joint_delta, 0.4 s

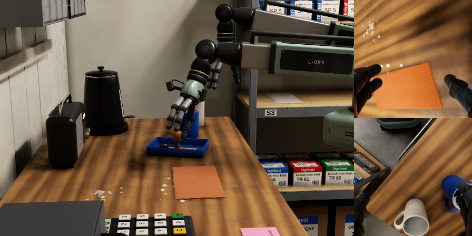R joints -27 102 234 0 -102 -63, 618 125 1063, 0 0 -100, 0 100 0, 126, tips 0 -75 146, 12 74 147, -12 74 147. L joints 31 94 63 -26 -78 82, 464 544 993, 1 50 -87, 37 -81 -46, 94, tips 0 56 146, 12 -55 147, -12 -55 146. Torso joints 663. Camera -524 1639 1365, 66 -72 -22, -74 -67 -1

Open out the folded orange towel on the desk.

L564497513565467252501t500500500i500500500m500500500
